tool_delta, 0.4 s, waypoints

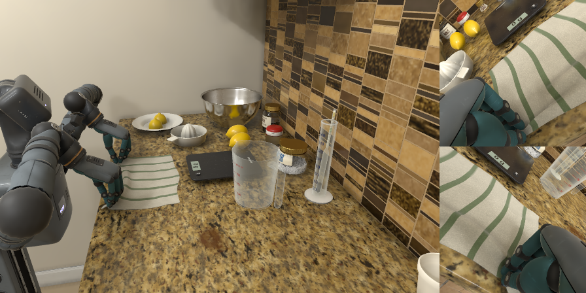R -287 468 696, 2 100 1, 98 -3 19, 0, tips 14 38 126, 21 47 125, 4 48 126, -12 47 122, -27 49 110. L -326 468 921, 2 100 -1, -98 2 -19, 0, tips 15 -33 127, 21 -46 124, 4 -47 126, -12 -47 122, -28 -49 110. Camera 484, 0 42 91, 100 0 0

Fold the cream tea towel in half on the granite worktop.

R500502503500500500500t503527489i499491495m501493496r500500500l500500500 L500498503500499500500t502477493i499506497m500504498r500499500l500500500
